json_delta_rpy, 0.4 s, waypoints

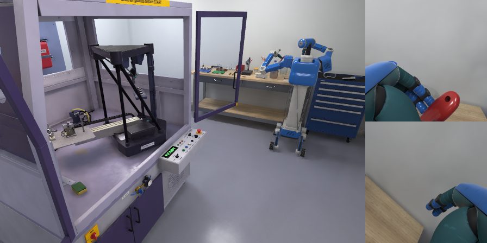R 598 49 524, 0 0 -100, 100 0 0, 96, tips 15 -12 123, 21 106 124, 4 106 125. L 467 325 489, 29 -79 -54, -94 -33 -1, 22, tips 15 -27 124, 21 -65 125, 5 -64 126. Base. Camera -3352 82 1075, 80 42 -43, 46 -89 -1

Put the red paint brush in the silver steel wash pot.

{"right": {"position": {"x": 0.3, "y": -0.7, "z": -0.1}, "rotation": {"roll": 0.1, "pitch": -0.1, "yaw": 0.0}}, "left": {"position": {"x": -4.6, "y": 6.8, "z": -1.2}, "rotation": {"roll": -1.5, "pitch": 0.1, "yaw": 0.6}, "grip": 0.08, "thumb": {"thumb_x": 2.8, "thumb_y": -28.1, "thumb_z": -10.4}, "index": {"index_x": -1.0, "index_y": 18.5, "index_z": -6.3}, "middle": {"middle_x": 0.1, "middle_y": 10.7, "middle_z": -4.4}}}
